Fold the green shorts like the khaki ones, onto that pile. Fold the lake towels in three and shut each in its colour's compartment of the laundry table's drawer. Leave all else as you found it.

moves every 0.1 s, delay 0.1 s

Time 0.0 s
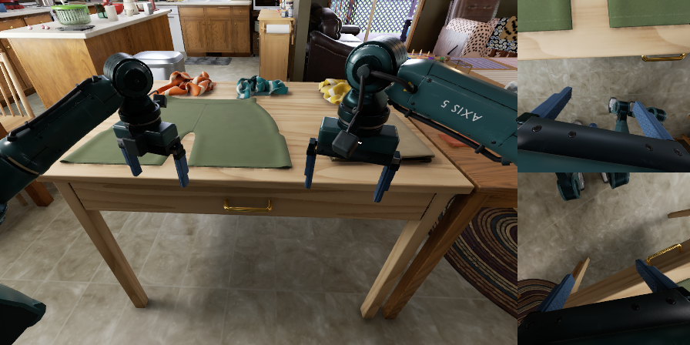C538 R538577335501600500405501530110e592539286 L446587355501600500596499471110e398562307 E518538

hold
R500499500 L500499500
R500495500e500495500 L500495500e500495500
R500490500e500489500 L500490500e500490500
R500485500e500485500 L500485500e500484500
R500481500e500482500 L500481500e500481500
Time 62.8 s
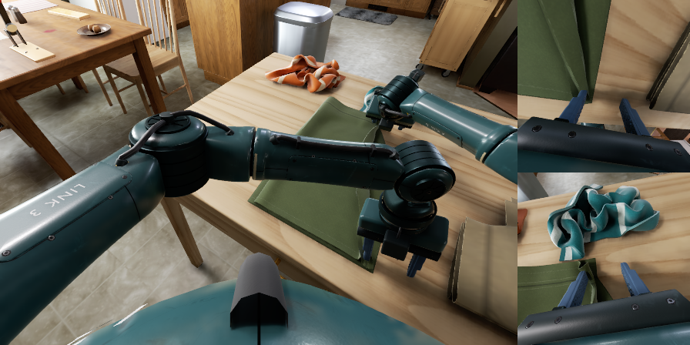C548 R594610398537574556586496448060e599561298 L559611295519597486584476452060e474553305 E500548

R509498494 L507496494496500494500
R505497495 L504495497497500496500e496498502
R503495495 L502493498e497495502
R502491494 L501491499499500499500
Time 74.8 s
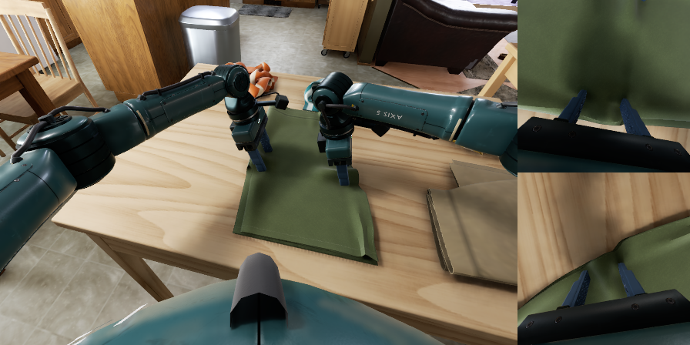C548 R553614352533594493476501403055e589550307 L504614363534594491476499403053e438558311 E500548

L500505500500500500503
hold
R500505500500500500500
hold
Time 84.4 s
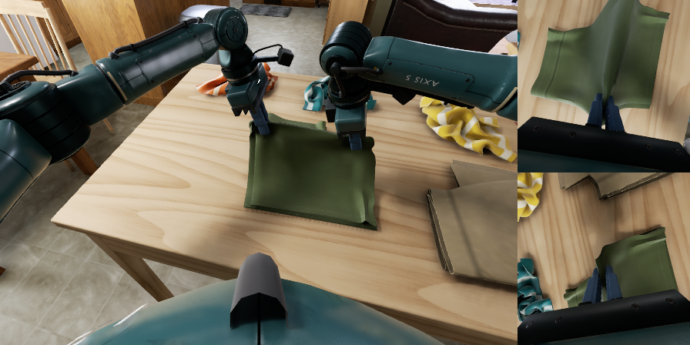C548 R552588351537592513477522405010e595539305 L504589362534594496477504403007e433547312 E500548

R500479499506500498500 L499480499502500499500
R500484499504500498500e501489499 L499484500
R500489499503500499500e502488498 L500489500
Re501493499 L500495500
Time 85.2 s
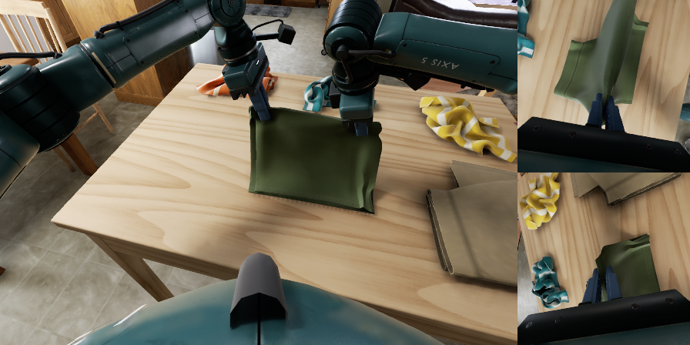C548 R552579351540590521478531408010e596533304 L504580362535594498477507403007e431543312 E500548

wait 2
R500494500501500500500e500492499 L500493499501499500500
R500487500502499499500e501487498 L499486499
R499479501504498499500e501482497 L498477498502498500500
R499473502505497499500e501479496 L498471496502497500500
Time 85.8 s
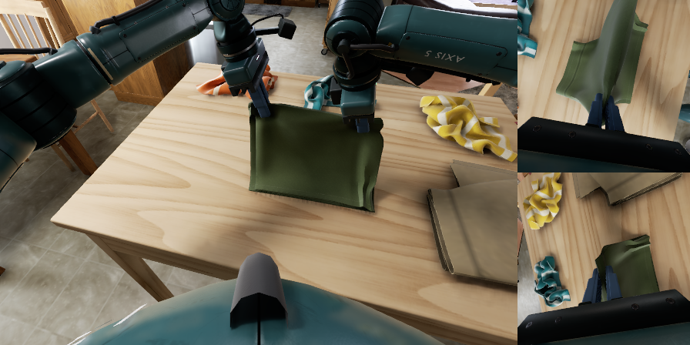C548 R552576351540589522479532408010e596530303 L504577362535594499478507403007e431541312 E500548

R499468503505496499500e501474494 L497467495502496499500
R498466503506495499500e501474493 L497465495502495499500
R498468504507495499500e500480494 L496466494502495500500
R497472504506495499500 L496471493502495500500
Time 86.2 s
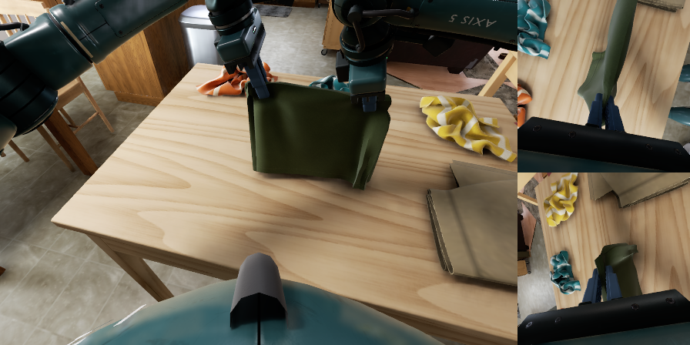C548 R552564352539586531484540410010e597520301 L503564360536593504484511402007e428535311 E500548

R496478504505494499500 L496478494502493499500
R496484505505492499500 L496484495501492499500
R495488507504491499500 L495488494501491500500
R494490508503490500500 L494490493501490500500
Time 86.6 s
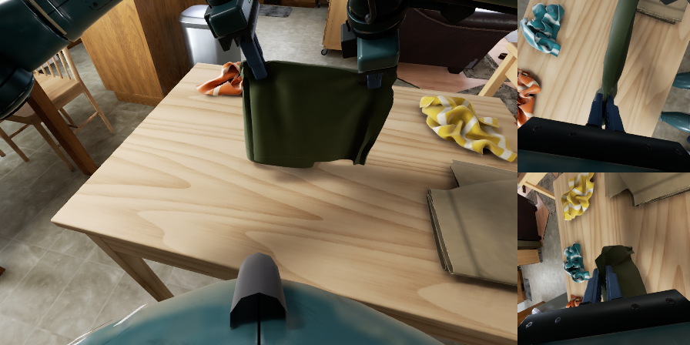C548 R550554354537583542493547412010e597515299 L501554358536593510493513401006e425530310 E500548

R492490508503489501500 L492491492501489500500
R490491509503489501500 L491491492500489500500
R489492511502489500500 L491491492500489500500
R488493512502489500500 L490492492501489500500
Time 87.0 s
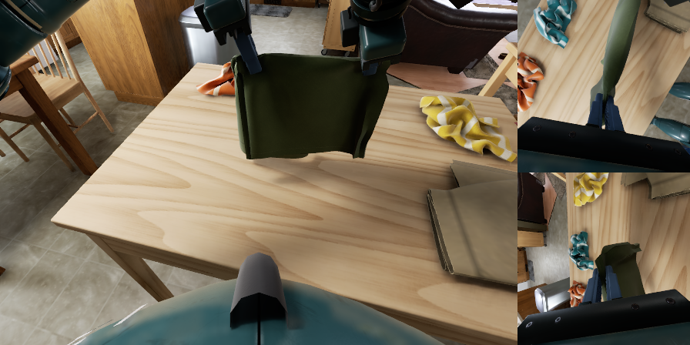C548 R547550357529581551507551414010e598515298 L498550354534593516509514401006e421528309 E500548

R487493512502489501500 L490493491501489500500e488493495
R486493512502489501500 L490493491500489500500e489492495
R485494513503489500500 L489494492500489500500
R485495514503489500500 L489495493501489500500
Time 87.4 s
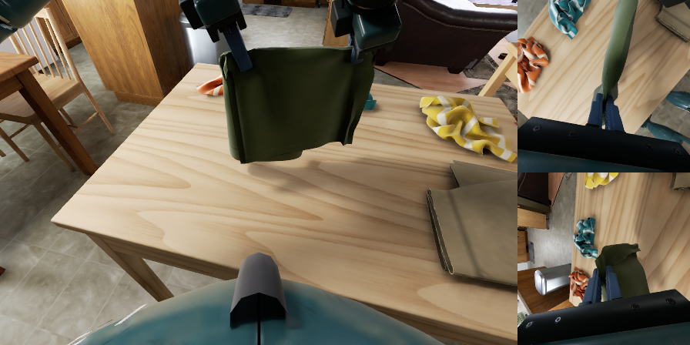C548 R541547363520580556520553418009e597514299 L494547351530593522525515404006e416526307 E500548

R485496513502489500500 L489496493501489501500
R485496512502489501500 L490497494500489501500
R484498512502489501500 L491498495500489500500
R484498513503490501500 L491498496500489500500
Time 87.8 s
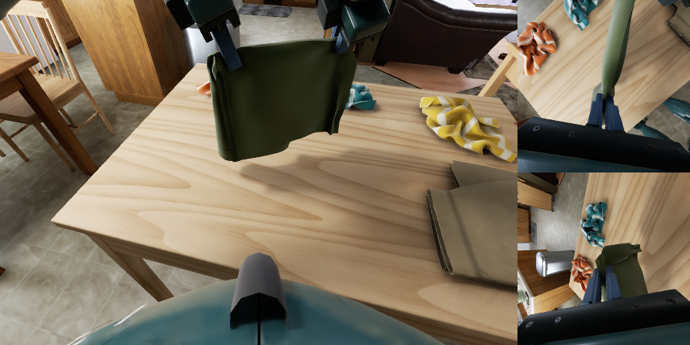C548 R534545368510578561533556424009e595515301 L489545348526593528540516410006e412524305 E500548

R484498512502490500500 L492498497501489500500
R484499511502489500500 L493499498501489500500
R484500511501489500500 L493500499500489500500
R484500511500489500500 L493500499500489500500
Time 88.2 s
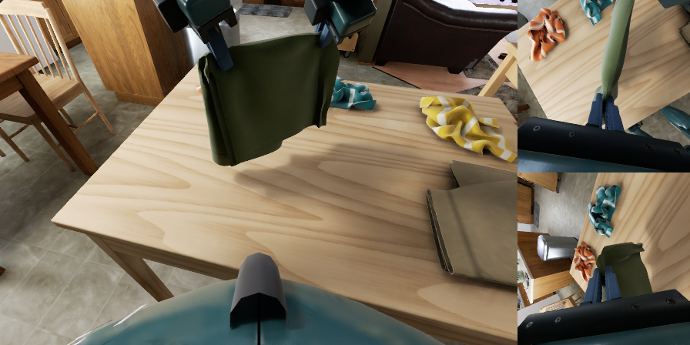C548 R527545373499577564544558431008e592517303 L486545346521592533554517417006e410523304 E500548

R483500510500489500500 L494499499500489500500
R481500510501488500500 L494499499500488500500
R481499511501489500500 L494499499500488500500
R481499511500489500500 L494500500500489500500
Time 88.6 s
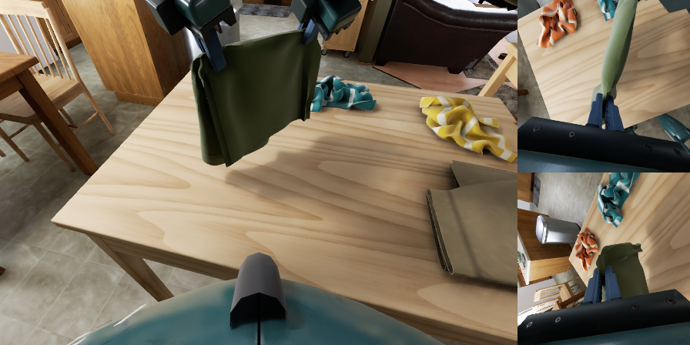C548 R520545378489577563555558440008e588518305 L483545346516592535567516428006e410522304 E500548

R481499510500489500500 L494500500500489500500e500494498
R481499510501489501500 L495499500500489500500
R480499510501489501500 L495499499500489500500
R479500510500488500500 L495499499500489500500
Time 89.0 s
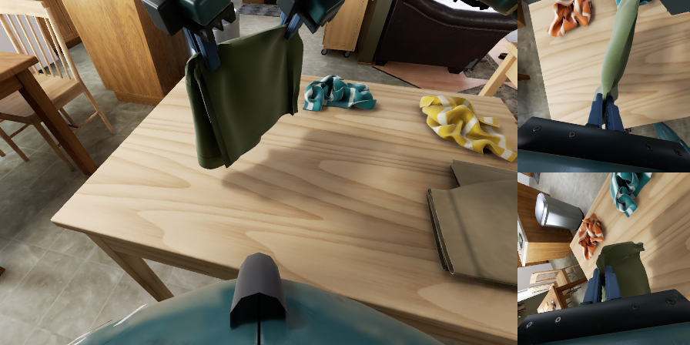C548 R512544383479577560564558449008e583519307 L481544346510592537578516440006e410520303 E500548

R479500511500488500500 L494500500500489500500
R479499511501489500500 L494500500500488500500
R479499510501489500500 L495500500500488500500
R478500510500489500500 L495499500500489500500
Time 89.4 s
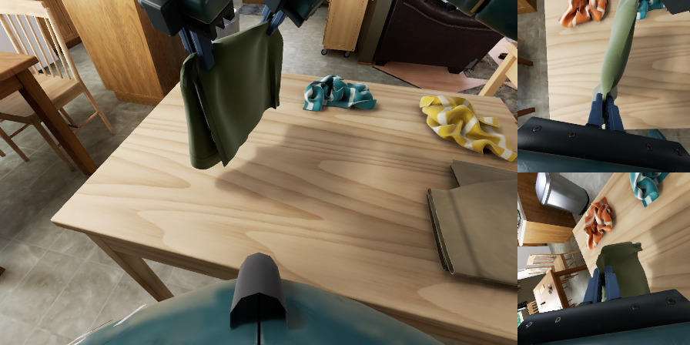C548 R502544387469577556572558461008e575521310 L478544346503592538587516453006e410519303 E500548

R477500511500489500500 L495499501500489500500e501490498
R477499511501489500500 L495500501500489500500e501485496
R479499509501490500500 L495499500500490500500e501489497
R482500508500492500500 L496499499500491500500e501496499
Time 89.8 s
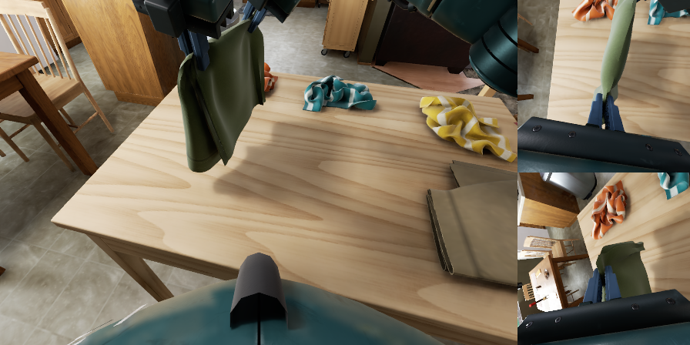C548 R493545392460577550577557473008e564523312 L476545346497592538593516468006e411516302 E500548

R486500507500494500500 L497499500500493500500e502498500
R490499505501495500500 L498500500500495500500
hold
hold
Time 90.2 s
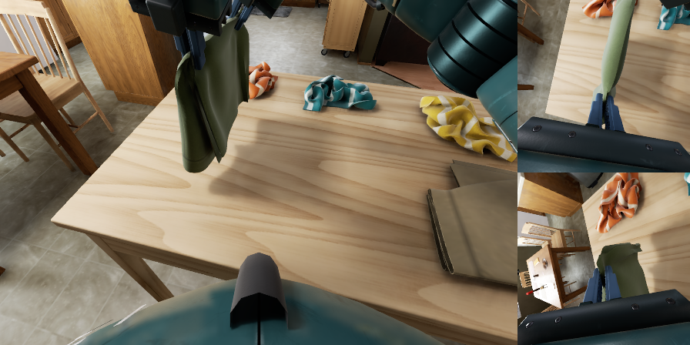C548 R486545395455577545580557481008e555523312 L475544346493592538596516478006e411515302 E500548

hold
hold
R500500500
hold
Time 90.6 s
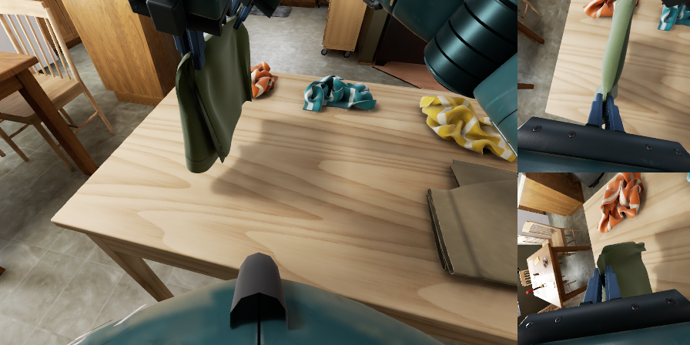C548 R486544395455577545580557482008e554523312 L475544346493592538596516478006e411515302 E500548

hold
hold
hold
B500499500
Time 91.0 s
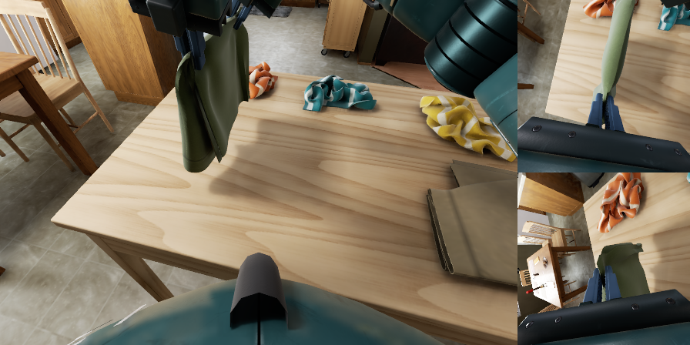C548 R486545395455577545580557482008e555523312 L475544346493592538596516478006e411515302 E500548

B499497500
B498495500
B496492500
B495489501
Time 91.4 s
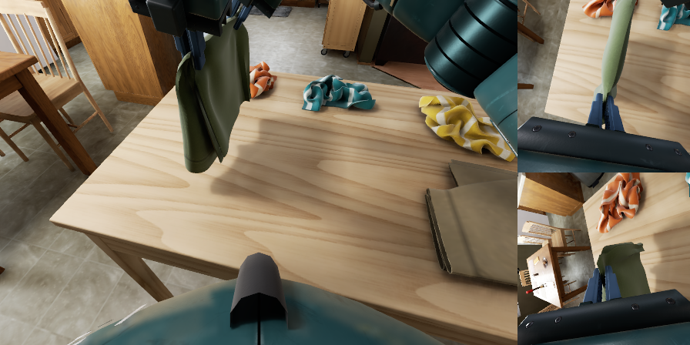C548 R486545395455577545580557482008e555523312 L475544346493592538596516478006e411515302 E500548

B494485501
B494483500
B493480500
B491478501
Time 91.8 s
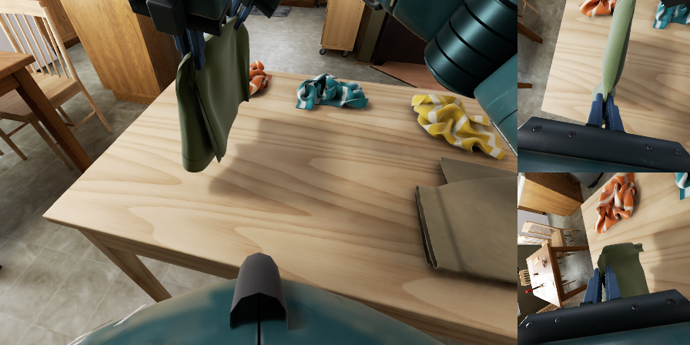C548 R486545395455577545580557482008e555523312 L475544346493592538596516478006e411515302 E500548

B490475501
B489473501
B489471501
B488469501
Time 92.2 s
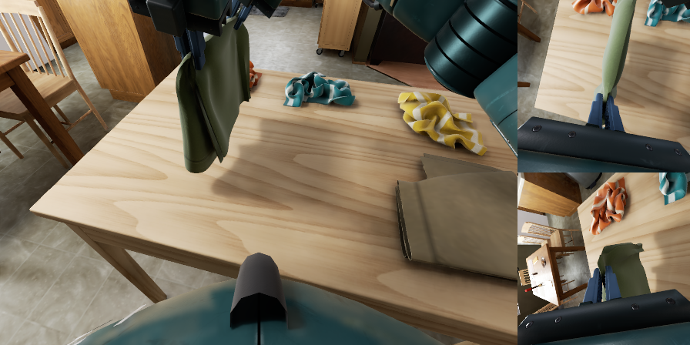C548 R486544395455577545580557482008e555523312 L475544346493592538596516478006e411515302 E500548

B487467500
B486465500
B486464501
B485463501
